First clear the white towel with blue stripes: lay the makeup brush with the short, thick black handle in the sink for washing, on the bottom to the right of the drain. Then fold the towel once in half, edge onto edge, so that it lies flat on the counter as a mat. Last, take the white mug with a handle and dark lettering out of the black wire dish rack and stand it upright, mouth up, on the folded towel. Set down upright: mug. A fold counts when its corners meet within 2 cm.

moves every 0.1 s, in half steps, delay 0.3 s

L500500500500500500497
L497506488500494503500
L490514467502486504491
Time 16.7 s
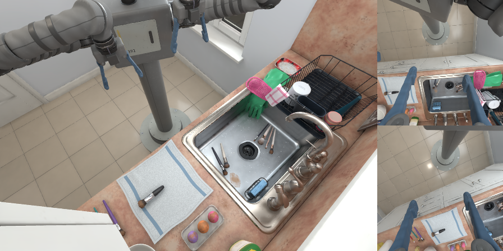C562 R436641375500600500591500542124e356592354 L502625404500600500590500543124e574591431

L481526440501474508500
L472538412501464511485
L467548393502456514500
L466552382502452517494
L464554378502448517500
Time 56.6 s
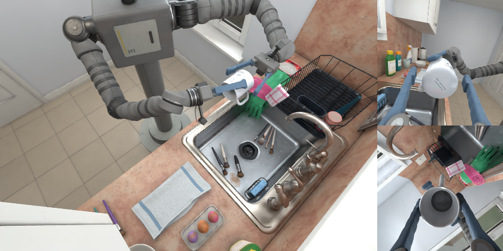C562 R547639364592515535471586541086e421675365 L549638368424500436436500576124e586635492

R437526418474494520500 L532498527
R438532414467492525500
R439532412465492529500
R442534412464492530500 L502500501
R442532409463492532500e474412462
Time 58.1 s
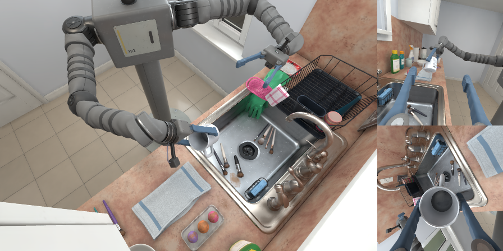C562 R514657317565573519429568483086e404637346 L560637376424500436436500576124e584638498

R440530408464492530500
R440530408463492532500
R440530408463492532500
R440528408461492530500
R442528409461492530500
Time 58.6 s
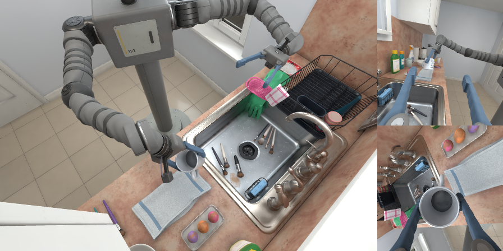C562 R500665295545589499417541461086e406625346 L560637376424500436436500576124e584638498

R445538414463492527500
R451558423467494525500
R463576443476496517500
R479582468487498510500
R491572488
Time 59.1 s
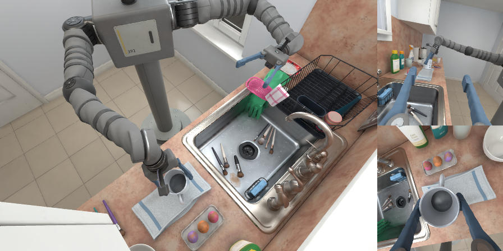C562 R487672276525594476415510449086e409623347 L560637376424500436436500576124e584638498

R498556499
R500542500
R500534500
R500526500
hold
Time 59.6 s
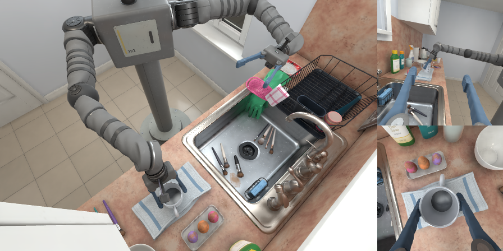C562 R484687271520593469415500447086e408631347 L560637376424500436436500576124e584638498

hold
hold
R499506502500500500537
hold
hold
hold
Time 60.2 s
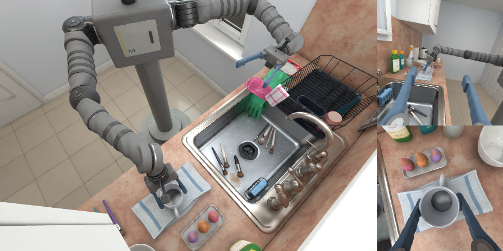C562 R484690271520593468415500447086e408632346 L560637376424500436436500576124e584638498

R502502501
hold
R500496500
R498480503
R495456506e490484497
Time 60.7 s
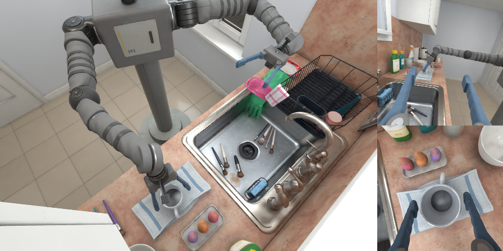C562 R484691271520593468415500447124e408633346 L560637376424500436436500576124e584638498

R493426512
R490402515
R488390519
R488390519
R490408515
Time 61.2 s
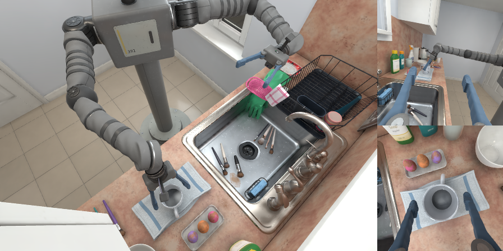C562 R483683272520593468415500447124e405628346 L560637376424500436436500576124e584638498

R491432511
R495460506
hold
hold
hold
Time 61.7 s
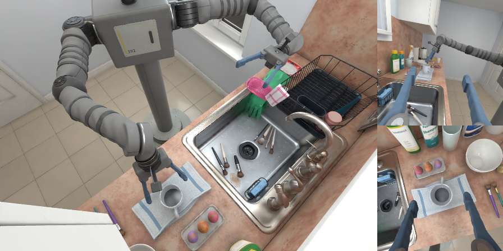C562 R481664275520593468415500447124e402619346 L560637376424500436436500576124e584638498

hold
hold
hold
hold
hold
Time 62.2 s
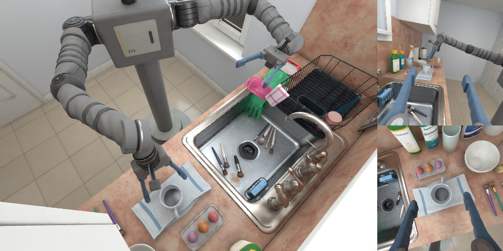C562 R481662275520593468415500447124e402617346 L560637376424500436436500576124e584638498

hold
hold
hold
hold
hold
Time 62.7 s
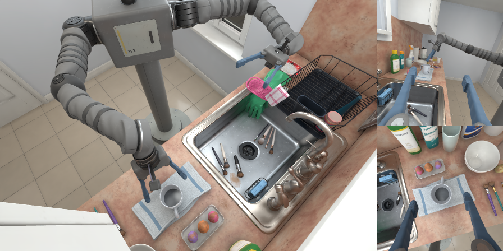C562 R481662275520593468415500447124e402617346 L560637376424500436436500576124e584638498

done
